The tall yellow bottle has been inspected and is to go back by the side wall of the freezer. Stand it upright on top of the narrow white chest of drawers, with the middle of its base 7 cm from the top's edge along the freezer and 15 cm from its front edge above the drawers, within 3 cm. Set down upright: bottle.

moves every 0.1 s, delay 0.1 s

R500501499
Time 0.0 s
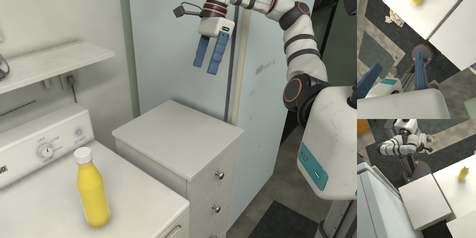C532 R509568430472592472473520594096e582545465

hold
R498502502500500501500
R495502506500500503500
R491503511500500505500
R488505516500500507500
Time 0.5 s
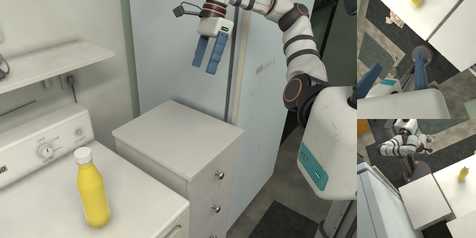C532 R507569432469591472473520594096e581548467

R484506520500500509500
R480508523500500510500
R476511525499500511500
R472515525499501511500
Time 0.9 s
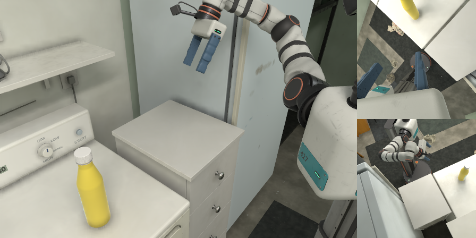C532 R499571442457585471470517594096e577562473

R468519525500502511500
R465522522500502511500
R462526517500502510500e472543499
R459529511500502508500e469541494
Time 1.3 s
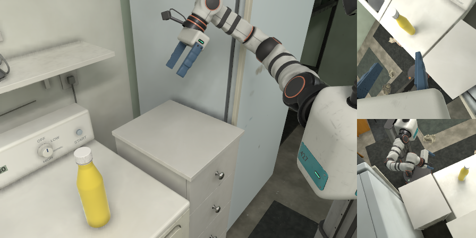C532 R484579453443576470469514594096e566581475

R457531504500502507500e465540488
R455532495500501506500e462538482
R454531485501500505500
R455529477502499503500
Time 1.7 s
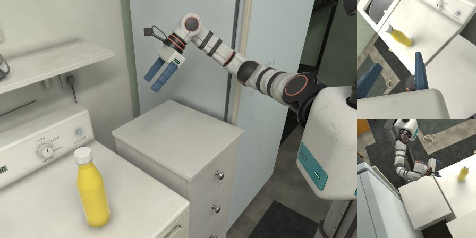C532 R465593453435570470469512594096e550598467

R458527469502498502500
R462524463502497502500
R467520459503497501500
R471516457504496501500
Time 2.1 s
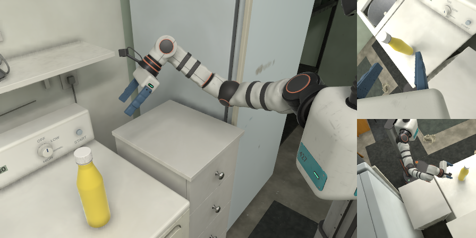C532 R446604439435570470465508593096e534606452

R476511457504495501500
R482508460504495500500
R487506465503496500500
R491504471503497501500
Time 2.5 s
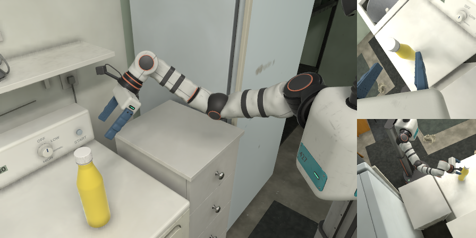C532 R436609421437572470459503591096e526608438

R494502479502497501500
R497500487501498500500
R500500494
hold
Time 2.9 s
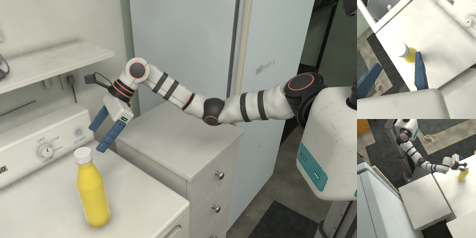C532 R433610414438572470456500590096e523608434

hold
hold
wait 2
R502501498
R503501498
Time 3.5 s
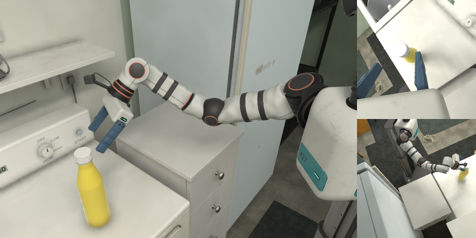C532 R434610414438572469456500590096e523608434

hold
hold
R499502496
R496506492
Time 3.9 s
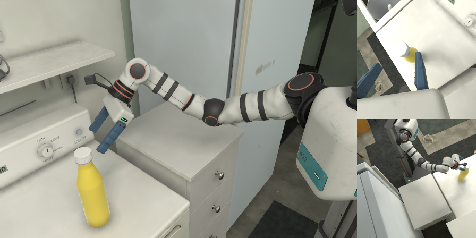C532 R434610413438572469456500590096e523608433

R491512487500499500500
R488517484
R488518484
R489516485500500501472
